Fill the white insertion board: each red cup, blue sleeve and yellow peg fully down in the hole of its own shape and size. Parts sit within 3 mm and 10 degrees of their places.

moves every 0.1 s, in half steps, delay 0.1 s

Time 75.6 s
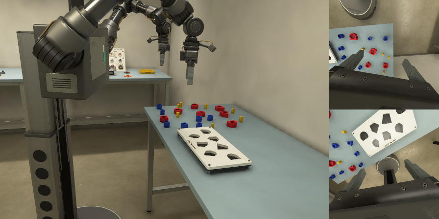C518 R528552507500600500497500400110e480456467 L498553642500600500503500600110e439462654

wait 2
Re504496500 Le503498503
R500502500e507492501 L500502500e505494507
Re511488500 Le508488508
Re513486501 Le510486509
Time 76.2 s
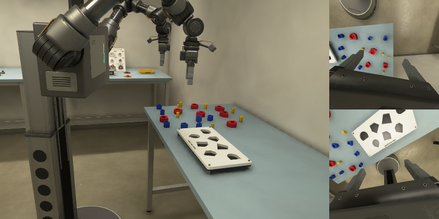C518 R528552507500600500497500400110e480456467 L498553642500600500503500600110e440462655

Re515482500 Le511484511
Re518480501 Le514482512
Re518480501 Le514480512
Re518480501 Le514480512
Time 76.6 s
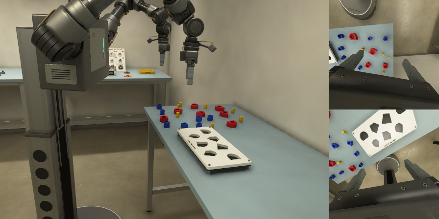C518 R528552507500600500497500400110e484451467 L498553642500600500504500600110e443457657

Re519480503 Le515480511
Re517482504 Le515482509
Re514482503 Le515482509
Re514486503 L499498498e512484508
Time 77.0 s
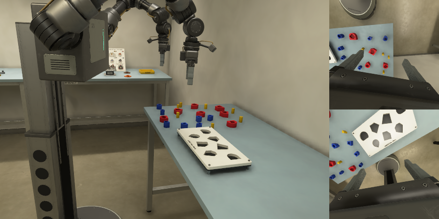C518 R528552507500600500497500400110e488447468 L498553642500600500503500600110e446453659

R500498500e512486502 Le509486507
Re507490501 Le506490504
L500498500
Re502496499 Le501496502
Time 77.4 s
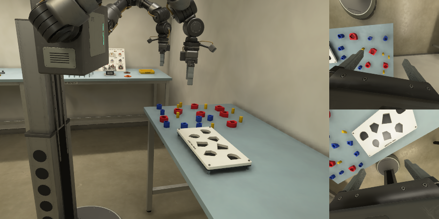C518 R528552507500600500497500400110e490445468 L498553642500600500503500600110e448451660

hold
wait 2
R499498498
hold
L498498501
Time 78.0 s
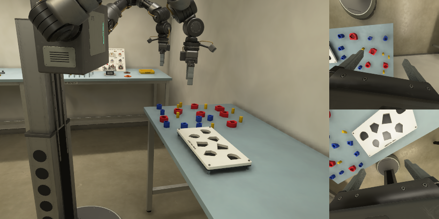C518 R528552507500600500497500400110e490445468 L498553642500600500503500600110e448451660

L498498505
L497498514499500498500
L494498522501498497500
L493498529500498496500e476502510
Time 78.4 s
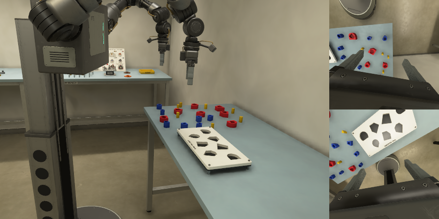C518 R528552507500600500497500400110e490445468 L497553644501600500503500600110e446452662

L490498537500498496500
L487498542500498496500
L485500547502500495500
L480504552501500493500e456514519
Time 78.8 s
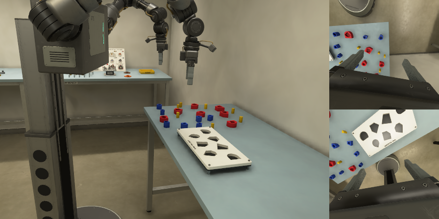C518 R528552507500600500497500400110e490445468 L495553653504600500502500600110e438454665

L477510553500500494500
L473514555498500494500
L470522552498502496500
L470528547498504496500e454540524
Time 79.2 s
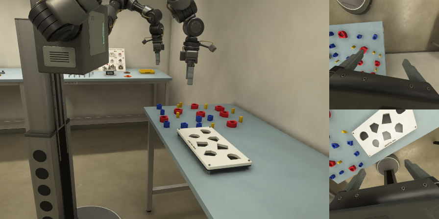C518 R528552507500600500497500400110e490445468 L490556664509600499503501600110e428458669

R500500500 L468536544496506495500e454550526
L470542537494506496500e456554525
L471550529495510498500e465554521
L474558522495512498500e472564521
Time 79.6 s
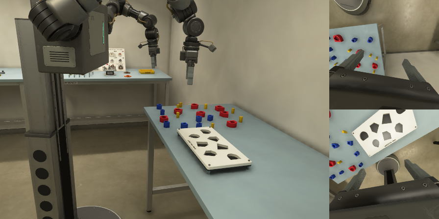C518 R528552507500600500497500400110e490445468 L483565672511599494508505600110e419469674

L479560513495516498500e477566518
L484564504495518498500e485566515
L490568498496522500500e495564513
L498566490496526500500e505564511
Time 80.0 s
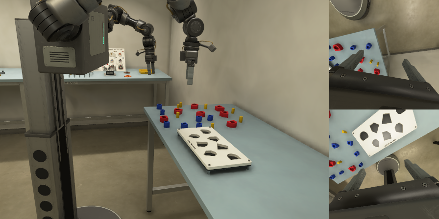C518 R528552507500600500497500400110e490445468 L480578673511599488521509597110e416483678

L505564485496528500500e516564508
L511560480497530499500e520558507
L517554478499532498500e529552503
L519550477500534500500e536544498
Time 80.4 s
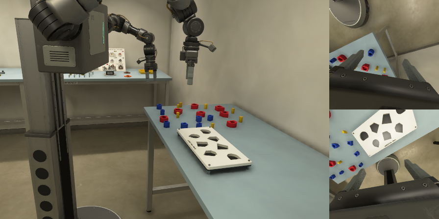C518 R528552507500600500497500400110e490445468 L481590670509598484539511591110e419493679

L524542479502536499500e542536497
L525536483504536498500
L529528486504536500500
L530522489506534500500e543524495
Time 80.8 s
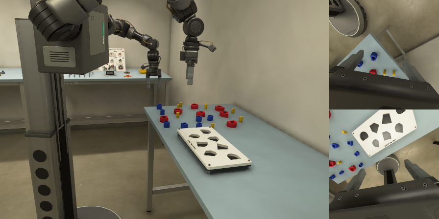C518 R528552507500600500497500400110e490445468 L487599666505599483564510576110e429503678

Re501498502 L532514493508534499500e546506491
L530508500510532498500e545496494
L532502504511532500500e544492492
L529498507511530500500e540492492
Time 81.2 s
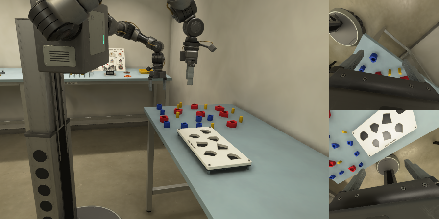C518 R528552507500600500497500400110e490445468 L494601666502599489580505559110e439503676

L525494509511526500500e536490493
L523492512511524500500e532490493
L521492513509520501500e527490493
L514492512509516501500e520490496
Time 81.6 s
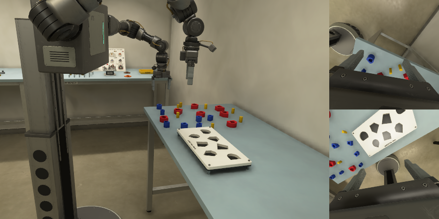C518 R528552507500600500497500400110e490445468 L499600668500600495590502544110e445501675

L515490509507512501500e519492494
L510492509506510500500e513492499
L507494506504506500500
L505496502502504499500
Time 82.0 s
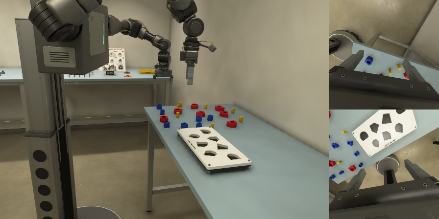C518 R528552507500600500497500400110e490445468 L501598670500600500593500538110e448499674

L503498501
L500500500500500500500
hold
hold
R495504487500506500500
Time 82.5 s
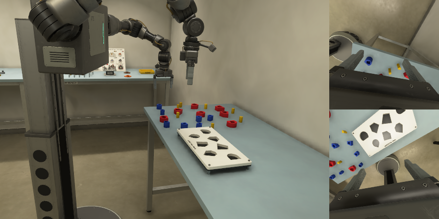C518 R528552507500600500497500400110e490445468 L501598670500600500593500537110e448499674

R486508471500514500500
R474518444500528500500e511504439
R464526420500540500500e521520400
R456532401500550500500e525540368
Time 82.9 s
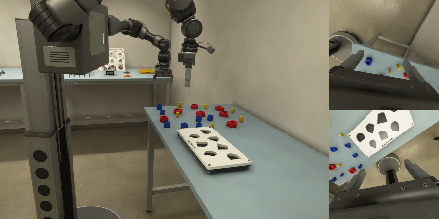C518 R526554501500600500486500401110e491445462 L501598671500600500593500537110e448499674

R452536390500556500500e519552353
R451536388500556500500e506556361
R451538388500558500500e495558365
R450536391500558500500e484562370
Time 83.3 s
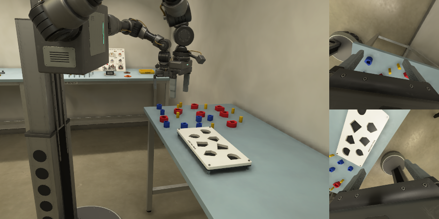C518 R516561479500600500450500413110e494455433 L501598670500600500593500537110e448499674

R447536390499556503500e472556377 L498500501
R449536389499556503500e461560382 L493498494500502500500
R449538389498556501500e449558385 L484496487500504500500
R449538389500558500500e436558388 L469496478500508500500
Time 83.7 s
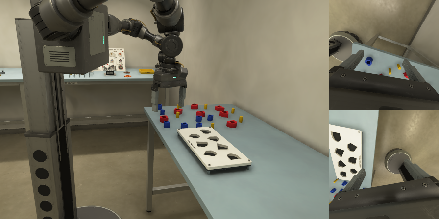C518 R505570453500600500416500446110e486470401 L500598670500600500593500536110e447499674

R449536389500556500500e425558393 L460498471500510500500
R449536389498558501500e415552397 L455500471500510500500
R448536392498556501500 L461502473500510500500
R450538391498556501500 L469506478500508500500
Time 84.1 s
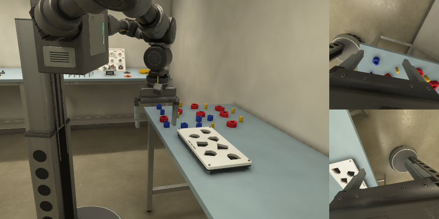C518 R494577430500600500401500484110e469481379 L492598664500600500595500530110e440500676

R452536392500554500500 L480508484500506500500
R456534399500552500500 L491506493
R458532411498546501500 L497504497
R465530428498538501500
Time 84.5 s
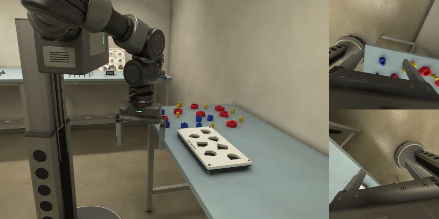C518 R484585409500600501403500523110e447490366 L489599661500600500596500526110e438500677

R475528445498528501500
R486526467499518498500 L501500502
R492520482499510498500e480522493
R497512493e490518496
